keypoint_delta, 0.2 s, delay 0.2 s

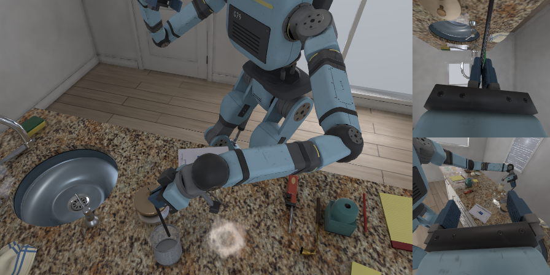R -139 351 1053, 60 7 -80, -72 -38 -58, 94. L -113 575 388, -71 70 10, -27 -14 -95, 7. Camera 834, 0 69 72, 100 0 0

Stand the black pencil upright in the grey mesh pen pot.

R500500500 L494504480496493515488486503
